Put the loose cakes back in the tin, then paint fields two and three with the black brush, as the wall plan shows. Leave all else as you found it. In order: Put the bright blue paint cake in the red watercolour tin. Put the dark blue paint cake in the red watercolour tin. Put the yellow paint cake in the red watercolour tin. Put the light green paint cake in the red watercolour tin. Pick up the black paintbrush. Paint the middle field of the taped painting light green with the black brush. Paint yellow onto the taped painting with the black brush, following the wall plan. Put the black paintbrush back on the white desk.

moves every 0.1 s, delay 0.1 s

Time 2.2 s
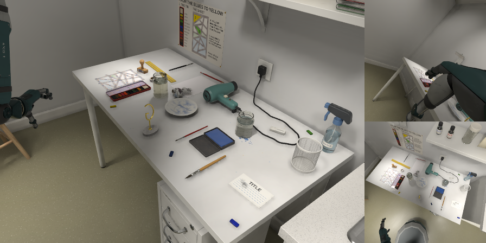C536 R374645465504588548515452587096t515488623i521606624m504606625e375529445

hold
Rm500498500
Ri498500500m500481499
Ri496500500m500456485
Ri495500500m501444462
Rm502457456
Ri498500500m502480467
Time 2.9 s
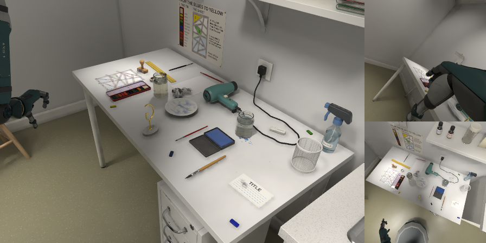C536 R374645465504588548515452586074t515488623i517605624m505549593e375529445

Rm501495486
Rm501498493
Rt500501500i499499500m500500495
R508498501499502499500t500511501i499489501
R519496503499504498500t500512501
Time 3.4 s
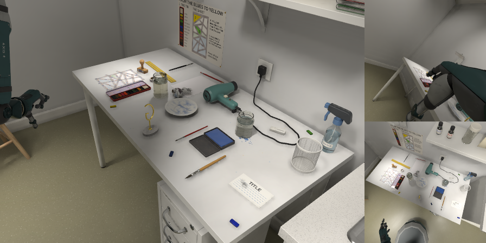C536 R375645466505588547516453587067t515491624i515602625m506543575e376529444

R533493504498507496500t500514499i500485496
R546490506496509495500t500512493i500487489
R553488507495510494500t500513486i501486483
R556488508495510494500t500511484i501489486
R557488508495509494500t501511488i501490492
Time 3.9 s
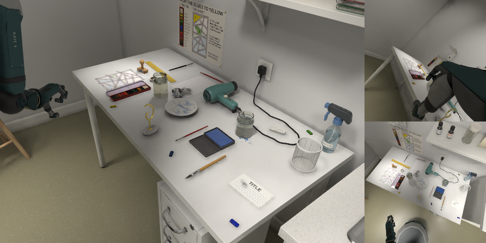C536 R398640469519590540525456586033t516513612i516578609m506544574e389518435

R557487508495508494500t501513494i501490498
R556487504494508495500t501510498i500495500
R556488500494508495500t500504499i500495500
R556489497494508495500i500497500
R557490493494508495500t500499500
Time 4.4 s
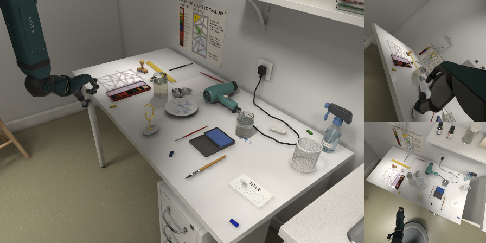C536 R427634471532591527534462586017t516524606i517568607m506544574e399509423

R557491489494508496500t501502500i500498500
R556492485494508496500t501504500
R555493482494508497500t500501500i500498500
R555493481494508497500t500504499i501495499m500500498
R554493478494507497500t500501500i500498500m500500499
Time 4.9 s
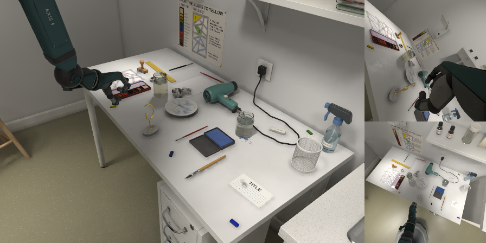C536 R456630464540591513544469584013t517526606i517565607m506543574e408506413

R552494475494507497500t500504499i500497499m500500498
R550494472495507498500t500500501i499503501m500500501
R549494469495507498500
R548494467494507498500m500500502
R546494466494507499500t500499500i500501500
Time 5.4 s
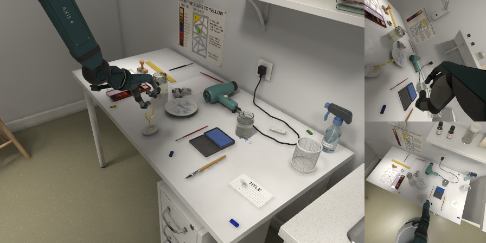C536 R482627449544590498553476581012t517528607i517567608m506543574e416506403

R544493464494507499500
R542493461494506499500
R541494459494506499500
R540495458495507499500
R537496456495507499500
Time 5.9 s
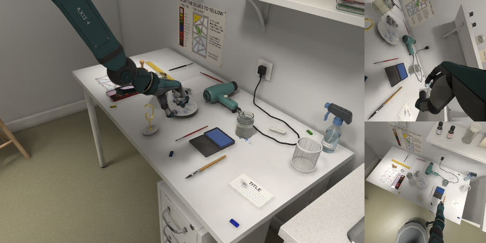C536 R504624430544588484562483576013t517527606i517567608m506543574e422507394

R533496453495506500500
R531496452495506500500
R530497451495506500500
R529498450495506501500
R529498450495506501500
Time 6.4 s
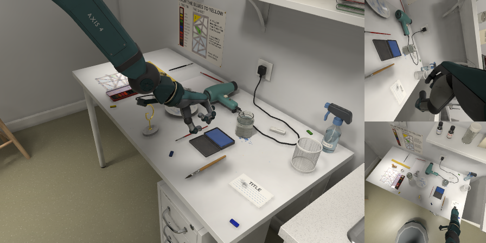C536 R521622405541587471570490570013t517527606i517567608m506543574e428509384

R530498450495506501500
R530498449495506501500
R530497449495505501500
R528496451495505501500
R524496458496504501500
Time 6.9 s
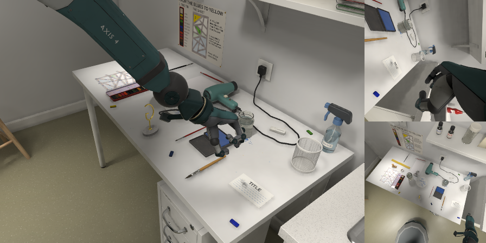C536 R536621379536585460577497564013t517527606i517567608m506543574e434514374

R518498468497503500500
R511499480498502500500
R504500491
hold
hold
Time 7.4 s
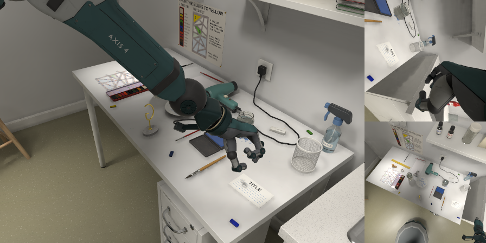C536 R541620370534584457579500561013t517527606i517567608m506543574e436517370

hold
R500503499e500503500
R500508500e500509500
R500514500e500515500
R500519500e500519500
R500523500e501522500
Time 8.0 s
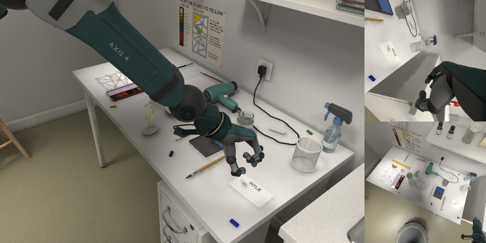C536 R541626370534584457579500561013t517527606i517567608m506543574e436523370

R500526500e502524500
R500526500e502524500
R500523500e501522500
R500520500e500520500
R500519500e500520500
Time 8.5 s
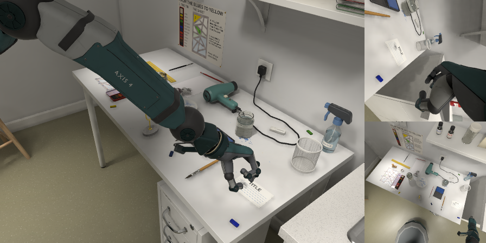C536 R541639370534584457579500561013t517527606i517567608m506543574e437535370

R500519501e499520500
R500521501e500521500
R500520500e500521500
R500521500e500521500
R500521500e500521500
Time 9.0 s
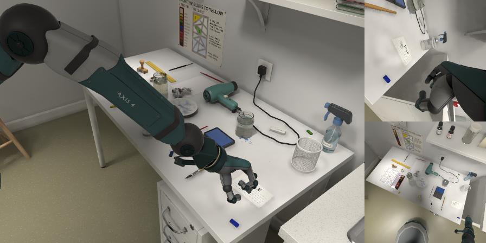C536 R542649370534584457579500561013t517527606i517567608m506543574e436546370

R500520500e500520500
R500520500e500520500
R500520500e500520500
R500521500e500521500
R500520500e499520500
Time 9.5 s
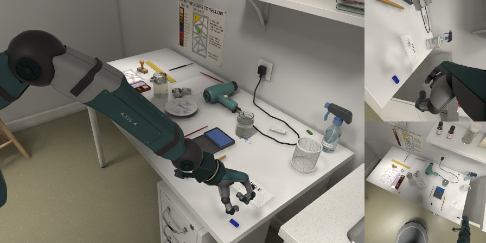C536 R542660370534584457579500561013t517527606i517567608m506543574e437556370

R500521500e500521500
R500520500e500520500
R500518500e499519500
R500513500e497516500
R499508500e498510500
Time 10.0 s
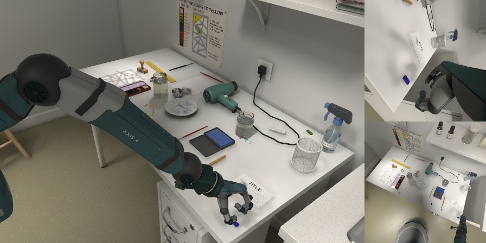C536 R542670370534584457579500561013t517527606i517567608m506543574e436567370

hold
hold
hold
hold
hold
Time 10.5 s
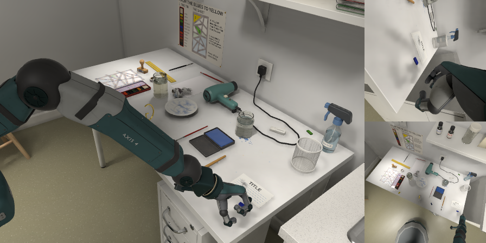C536 R541671370534584457579500561013t517527606i517567608m506543574e436567370

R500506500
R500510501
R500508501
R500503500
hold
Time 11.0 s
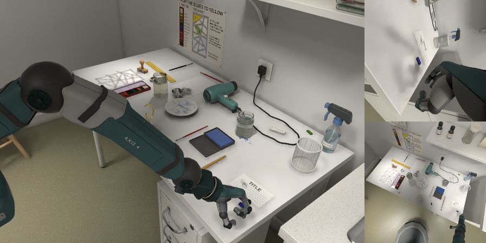C536 R541673370534584457579500561013t517527606i517567608m506543574e437569370

hold
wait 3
R504499509500499500500i500499500
R509498518500497500500
R516499527500496501500
R519499531500495500500
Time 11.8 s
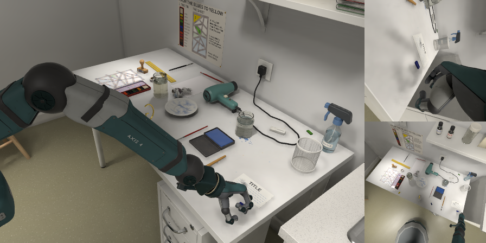C536 R545673376535584458577500564012t517527606i517566608m506543574e438571373

R516501528500496500500
R511502521500497500500
R506502511
hold
hold
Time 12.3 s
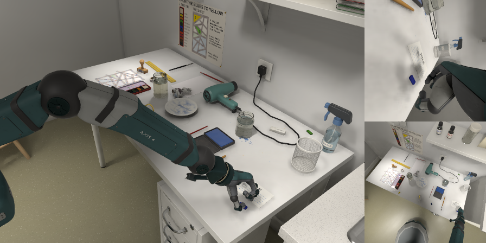C536 R550674385537584460574500567012t517527606i517566608m506543574e441576376

hold
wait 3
R498505505500499498500
R496511509500498496500
R496515509500498495500
R498516506501499496500
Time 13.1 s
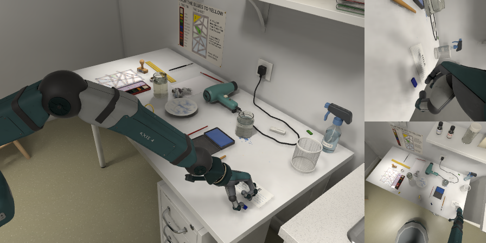C536 R549676388540582460573497569012t517527606i517566608m506543574e441577378

R499513503
R499510502
R500505501
hold
Rt500501500
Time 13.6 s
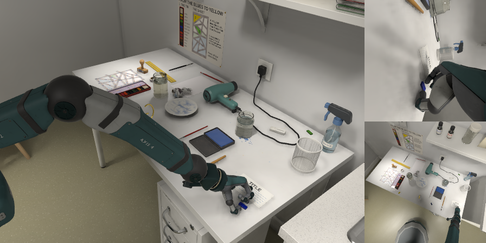C536 R549681389543582461572495569012t517528606i517566608m506543574e442580378

Rt501501500
Rt501505500i501495500
hold
Ri501495500
Ri500495500
Rt500502500i500495500
R500500500502502502500i500495500
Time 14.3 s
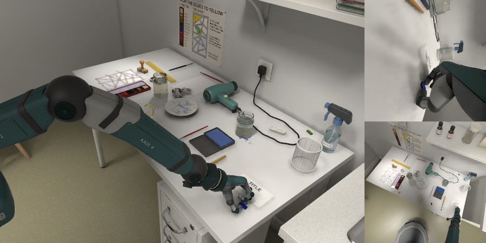C536 R549681389543582461572495569004t517532606i518560608m506543574e442580378

R500500500505505505500t500503500i500495500
R500500499508508508500t501503500i501495500
R500501499510511509500t500500499i500499499
R500501499511512509500t501502498i501497497m500500498
R500502499511513509500m500500497
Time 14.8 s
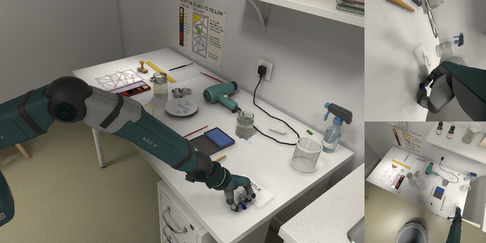C536 R549682389528590467581496558002t517533606i519556608m506543574e443581377

R501501499511514508500i501497499m500500497
R501501499511514507500m500500497
R500501499511514506500m500500497
R500501500511514506500
R500501500511515505500
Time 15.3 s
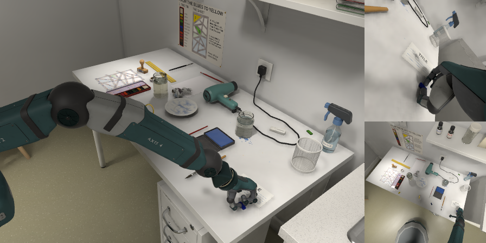C536 R548682389509598482593498536001t518534606i519557608m506543570e444583376

R500500499511515504500
R499500499511515503500t500502499i500496498m500500498
R500500500511515502500t500503499m500501498
R500500500511515501500t500501499
R500501499511515500500i500497498
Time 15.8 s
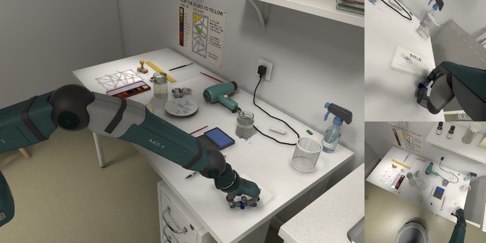C536 R547682390500600501600500509001t518534606i519557608m506544567e444584376

R500501499511515499500m500500501
R500501499511515498500
R500499499510513498500
R499497499509511498500
R500492500
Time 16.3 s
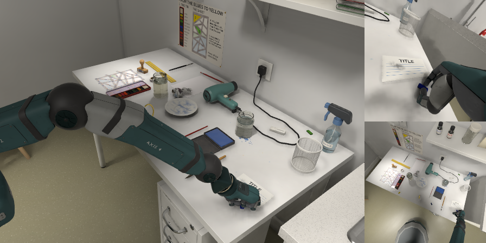C536 R548682390505598520598499483001t518534606i518557608m506544568e443582375

R500488500502502499500
R500491500
hold
hold
R500489500
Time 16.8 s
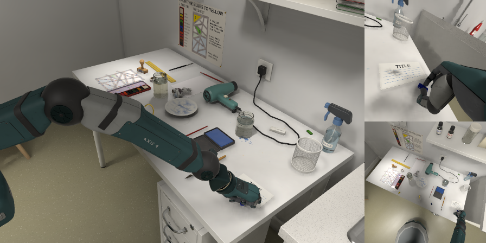C536 R547679390507597523598498479002t518534606i518557608m506544568e442579374

R500477500
R500464500
R500456501
R501452501
R501454500
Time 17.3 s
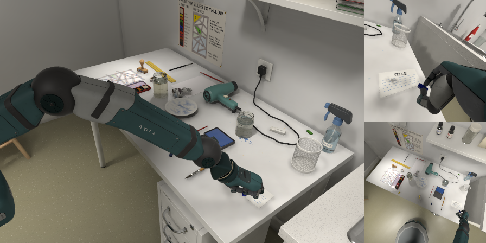C536 R548663391507597523598498479002t518534606i518557608m506544568e437570374

R501464499
R500475500
R499488500
hold
R500500500
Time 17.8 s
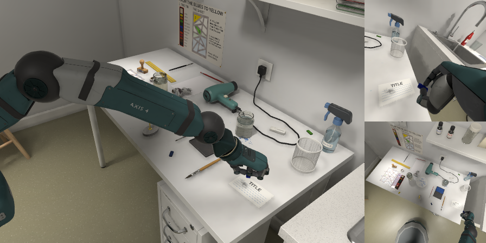C536 R548649390507597523598498479002t518534606i518557608m506544568e434565374

hold
hold
B503500506
B508500516
B514500528
R500500502 B520501538
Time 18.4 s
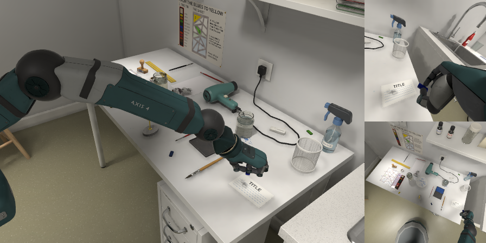C536 R548649397506597523598498482002t518534606i518557608m506544568e435565379

B526501549
R500500502 B530502557
B534502565
B537502571
B540503576
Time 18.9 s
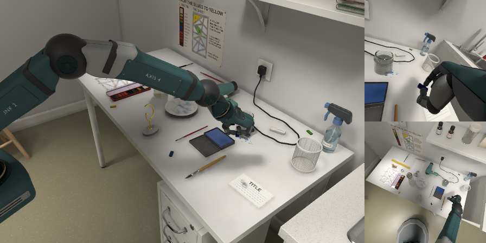C536 R545649448501597524600498502002t518534606i518557608m506544568e439565409

R500500501 B542503581
R499500501 B543503581
B543503580
B541503580
B540503577
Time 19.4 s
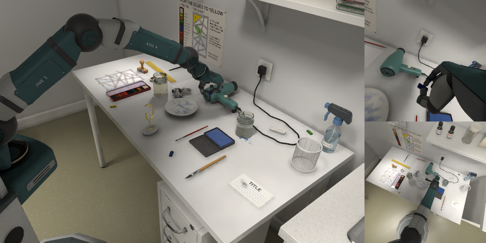C536 R524649517494597523595498531002t518534606i518557608m506544568e433565450

B537503570
B534502563
B529502555
R500499499 B525502547
B519501537
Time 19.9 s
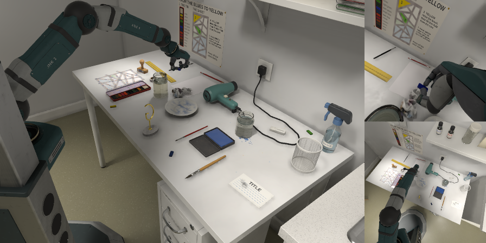C536 R491649567489597521585498553002t518534606i518557608m506544568e420565478

R501500499 B514501525
B508501514
R501499499
hold
hold
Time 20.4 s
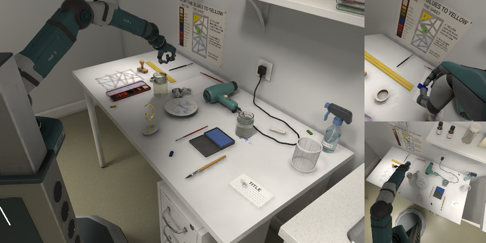C536 R482649579488597520582498558002t518534606i518557608m506544568e417565484

hold
R490496497 B500500500
R480491492501500501500
R467489488502500502500
R457492485503500503500
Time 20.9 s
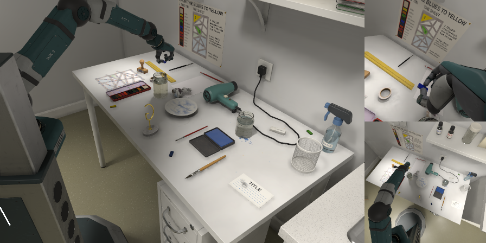C536 R476646577487597522582498558002t518534606i518557608m506544568e413558481

R451497483503500503500
R450502481503499503500
R453514483502499503500t499502499i501496498
R459527486502499503500m500500499
R467540490
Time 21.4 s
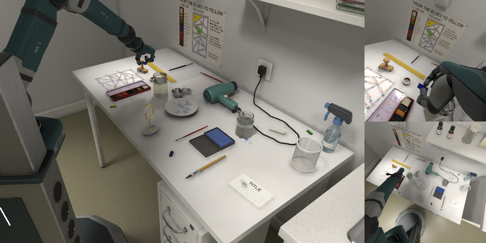C536 R452649567482595527581499558002t518534606i519557608m506544568e402547474

R474547493501499502500
R477550494501499502500i500496499
R478548493501499502500m500500501
R484538495
R491527497
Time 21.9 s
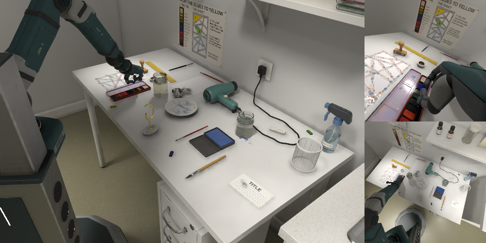C536 R439673563479594528580500559002t517534607i518557609m506544567e404555483

R497515499
hold
hold
hold
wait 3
R500503498501501501500
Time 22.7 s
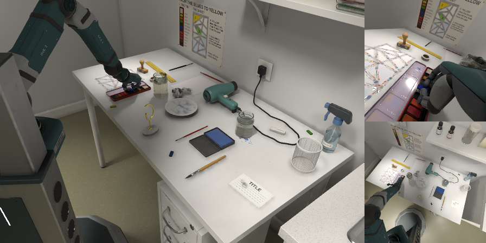C536 R438678563479593528580500560002t517534607i518557609m506544568e404557484

R500505497502502501500
R500506497
R500505498501501501500
R501505499
R501504500
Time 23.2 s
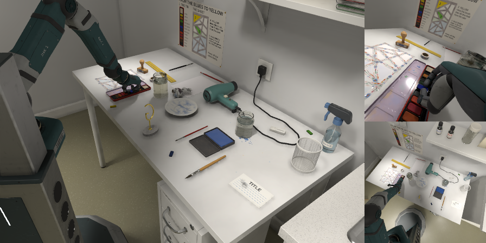C536 R438680562478593531582500557002t517534606i518557609m506544568e405558485

R500503500
hold
Rt499502499i501496497
Ri501495497
Ri501496498m500500499
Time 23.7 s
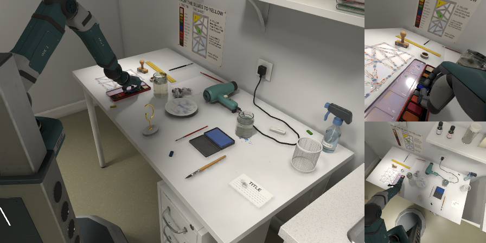C536 R438680562478593531582500557002t518534606i518557609m506544568e405558485

Rt500501500i500499500m500500499
Rt500499500i500501500m500500501
Rt500496501i499503500m500500501
R500502500t500494501i499505500
hold
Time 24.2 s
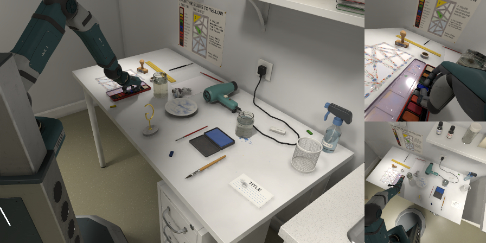C536 R438681562478593531582500557004t518532606i518558608m506544568e405559486

Rt500498500i499505501
Rt500502499
Rt500502499i499504502
Ri499504502
hold
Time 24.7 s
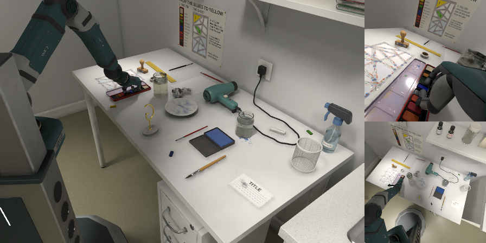C536 R438681562479593531582500557007t518530606i518561608m506544568e405559486

hold
Ri499503502
hold
hold
Ri499503502
hold
hold
Ri499503502
hold
hold
Ri499502502
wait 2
R501489498499500500500t500497500i499508501m500500502
R502475495m500500504
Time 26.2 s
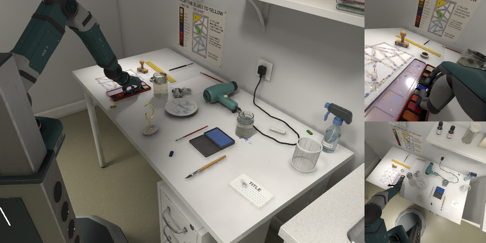C536 R438679562479593531582500557010t518530606i517565610m506544568e405557485

R505460489500502500500i500503498m500500505
R507451483500503500500i501498498
R508447479499503500500m500500502
R508448477499503500500i500498499m500500501
R511453472499504500500
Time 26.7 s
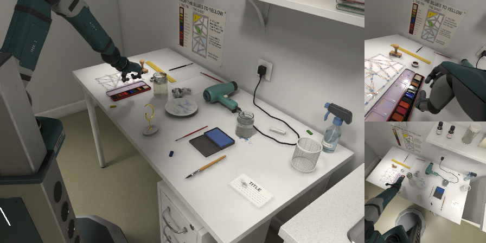C536 R442655553480593531585500553013t518527606i518567608m506544573e398542468

R514459465499505499500
R518469458498506499500m500500501
R521480453498508499500
R522491451498509500500
R522498449498510500500
